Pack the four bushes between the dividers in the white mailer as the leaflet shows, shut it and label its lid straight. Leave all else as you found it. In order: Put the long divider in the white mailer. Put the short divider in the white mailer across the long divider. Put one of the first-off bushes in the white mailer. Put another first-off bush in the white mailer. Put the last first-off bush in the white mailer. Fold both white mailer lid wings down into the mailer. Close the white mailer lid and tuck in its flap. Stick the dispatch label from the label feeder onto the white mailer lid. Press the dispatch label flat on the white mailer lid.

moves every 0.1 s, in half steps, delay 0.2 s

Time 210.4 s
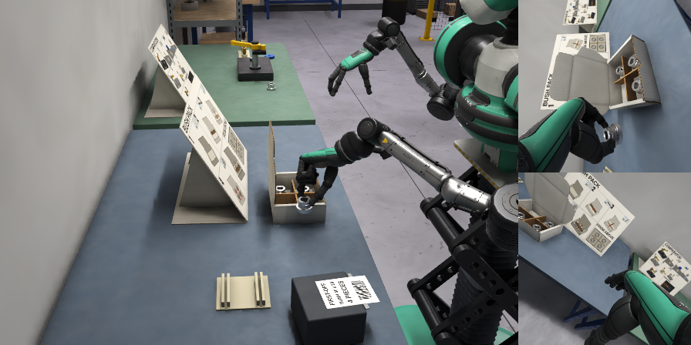C528 R569631639500600500400500491096t515488623i521606624m504606625r487607622l472604602e649644649 L525650512458585468561500421012t516473624i515436625m506455563r490457556l478458551e608621440

L482510563502512499500
L475516551500508500500
L471522541
L471522534
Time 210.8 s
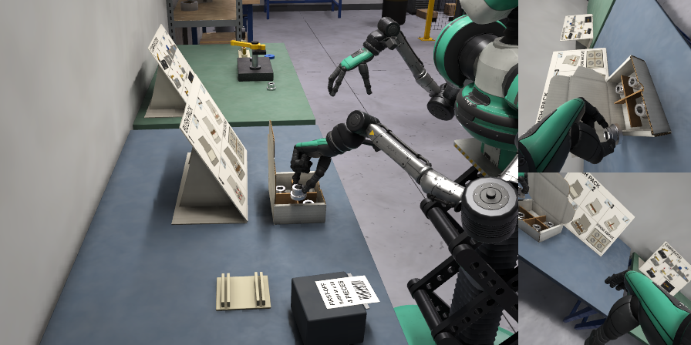C528 R569631639500600500400500491096t515488623i521606624m504606625r487607622l472604602e649644649 L521652526456585472554500416012t516473624i515436625m506455563r490457556l478458551e601623449

L475518526
L481512518
L492506509t499484496
hold
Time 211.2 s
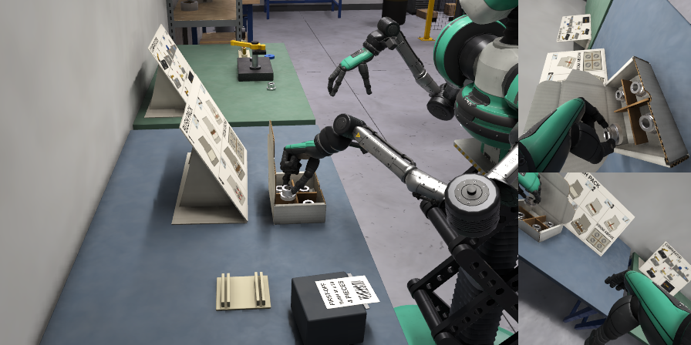C528 R569631639500600500400500491096t515488623i521606624m504606625r487607622l472604602e649644649 L516656531456585472553500415012t516473624i515436625m506455563r490457556l478458551e597625456

hold
hold
L498508501
L496516501t502483495i503516495
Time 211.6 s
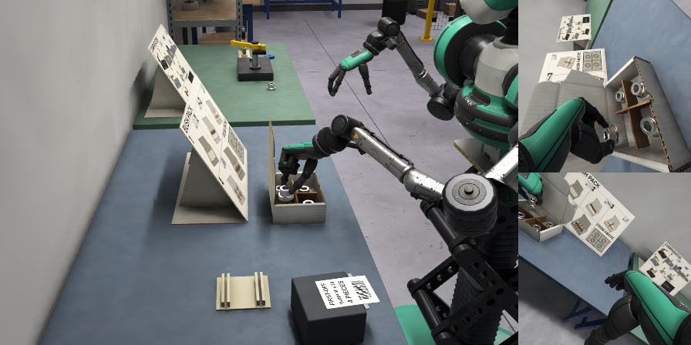C528 R569631639500600500400500491096t515488623i521606624m504606625r487607622l472604602e649644649 L516657532455585472553500415012t514473624i515437625m506455563r490457556l478458551e597625456

L496524501
L494524499
L496524501
L497522500
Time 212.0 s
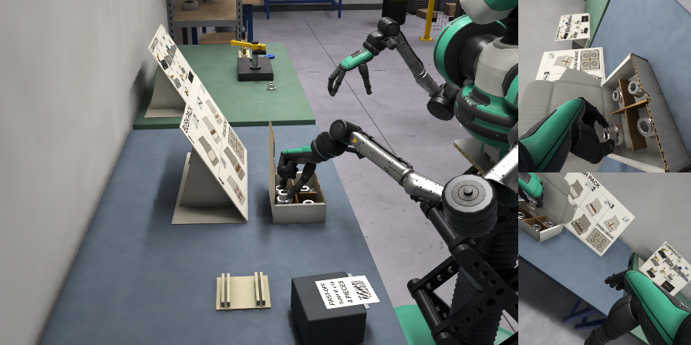C528 R569631639500600500400500491096t515488623i521606624m504606625r487607622l472604602e649644649 L515660532455585472553500415012t514473624i516436625m506455563r490457556l478458551e597626457

L498518501
L500516500
L500518500
L500518500
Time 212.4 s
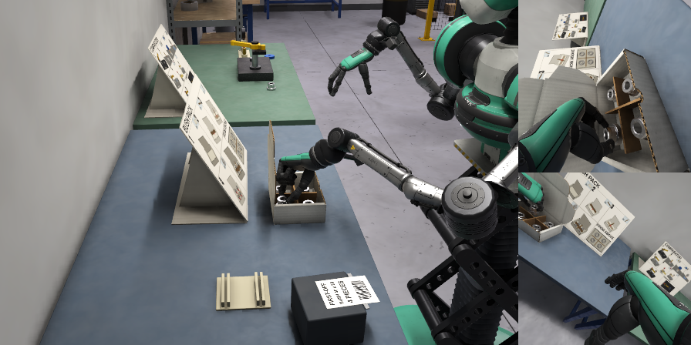C528 R569631639500600500400500491096t515488623i521606624m504606625r487607622l472604602e649644649 L514665532455585472553500415012t514473624i516436625m506455563r490457556l478458551e598628458

L500516500
L500514500t503484496
L500510500
hold
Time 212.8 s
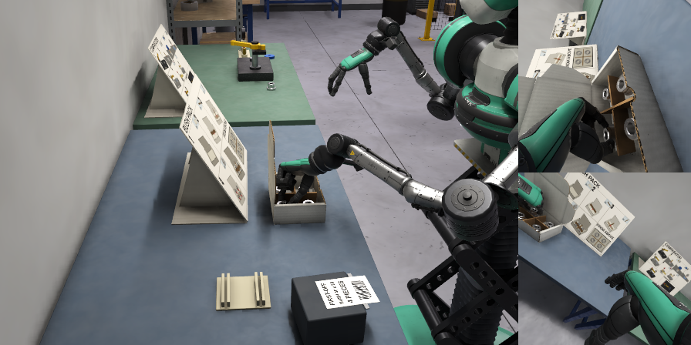C528 R569631639500600500400500491096t515488623i521606624m504606625r487607622l472604602e649644649 L514669532455585472553500415012t515473624i516436625m506455563r490457556l478458551e599629458

hold
hold
Lt501491498i501508498
Lt499500500i500501500
Lt500501500i500499500
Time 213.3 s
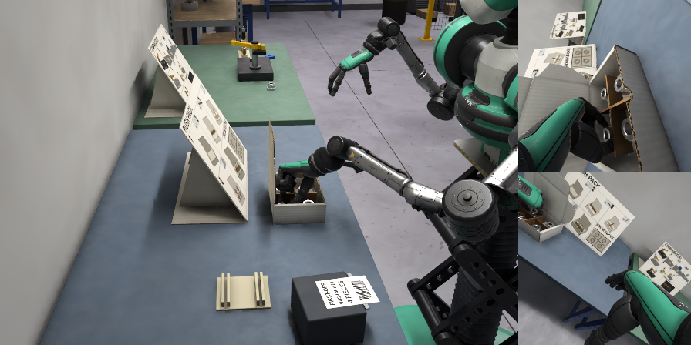C528 R569631639500600500400500491096t515488623i521606624m504606625r487607622l472604602e649644649 L514670532455585472553500415012t516473624i516436625m506455563r490457556l478458551e599629458

Lt500502500i500499500
Lt500502500i500498500
Lt500502500i500497500
Lt500504500i500494500m500501504r500502503l500501503
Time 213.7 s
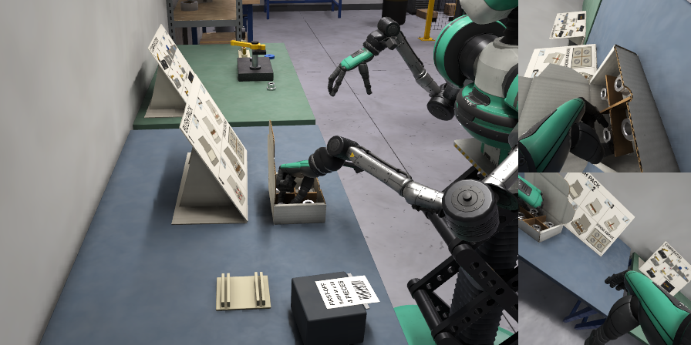C528 R569631639500600500400500491096t515488623i521606624m504606625r487607622l472604602e649644649 L514670532455585472553500415015t516475624i516434626m506455563r490457556l478458551e599629458

Lt500502500m500501507r500503504
Li499497500m500502507r500502506l501502506
Lm500500506l500501504
Lm500500504r500500502l500500503
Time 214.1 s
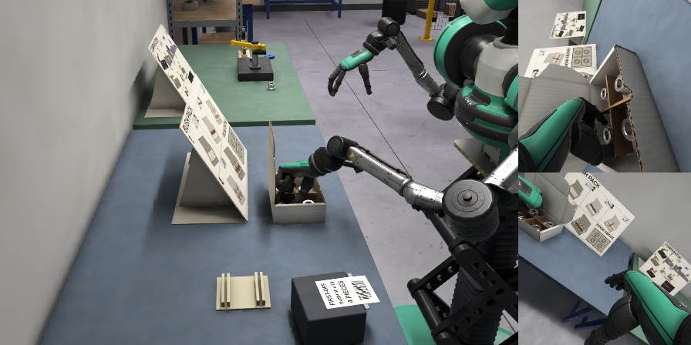C528 R569631639500600500400500491096t515488623i521606624m504606625r487607622l472604602e649644649 L514670532455585472553500415020t515478624i516428626m506457569r490460560l478459554e599629458

Lr500500502l500500502
Lm500500502r500500502
hold
Lr500500502l500500501
Rt505503501i500503499m500501500 Lr500500502l501501502
Rt534524501i501513494m500508499r500503499
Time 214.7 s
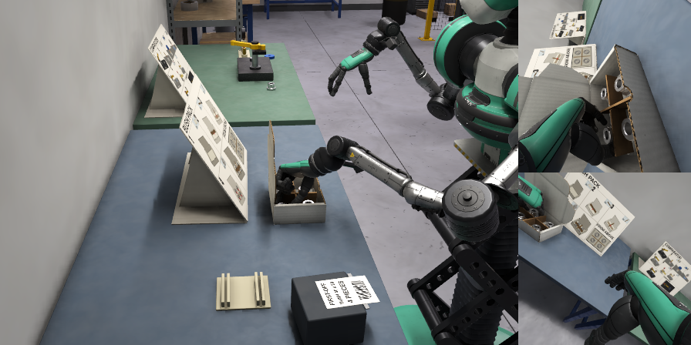C528 R569631639500600500400500491096t515488623i521606624m504606625r487607622l472604602e649644649 L514670532455585472553500415020t515478624i515428626m506457574r490460564l478460558e599629458

Rt557554489i503522488m500522495r499512496l498504497
Rt553580469i505531477m500535486r497525488l494507495
Rt515588454m500531484r496527484l491513489
Rt484566462m501520487r497519486l490516486
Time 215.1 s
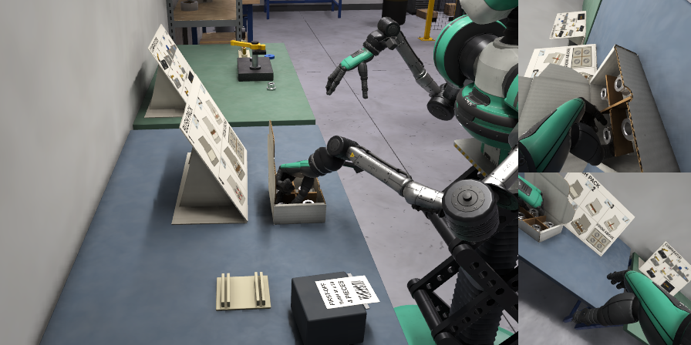C528 R569631639500600500400500491076t573537613i524627613m504629620r486620617l470606601e649644649 L514670532455585472553500415020t515478624i515428626m506457574r490460566l479461560e599629458

Rt477535480i501507493m501510491r498510492l494511489
Rt487510496i499501499m500504496l497505494
Rt496494506i494479515m499479513r500493506l499501499
Rt494480512i491445527m499428516r502453519l501480511
